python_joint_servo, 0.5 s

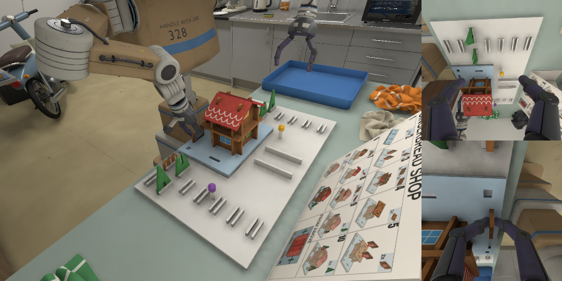R joints 91 50 -117 130 -51 -10 -17, 262 -208 57, -3 32 -95, -100 -1 3, 1, tips 0 -9 145, 0 9 146. L joints 117 24 -115 87 -56 33 -20, 452 140 231, 0 -34 -94, 100 0 -1, 100, tips 0 59 146, 0 -58 146. Torso joints 521. Base. Camera 736 -660 528, -52 60 -61, 78 62 -7
right.servo_j([1.592, 0.868, -2.037, 2.264, -0.890, -0.171, -0.301])
right.gripper.move(0.001)
right.move_thumb(0.000, -0.009, 0.145)
right.move_index(0.000, 0.009, 0.146)
left.servo_j([2.034, 0.418, -2.012, 1.511, -0.985, 0.570, -0.343])
left.gripper.move(0.100)
left.move_thumb(0.000, 0.059, 0.146)
left.move_index(0.000, -0.058, 0.146)
torso.move(0.521)
base.move(0.000, 0.000, 0.000)

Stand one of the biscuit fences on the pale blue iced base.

right.servo_j([1.574, 0.866, -2.041, 2.252, -0.879, -0.181, -0.317])
right.gripper.move(0.000)
right.move_thumb(0.000, 0.012, 0.133)
right.move_index(0.000, -0.024, 0.125)
left.move_index(0.000, -0.058, 0.147)
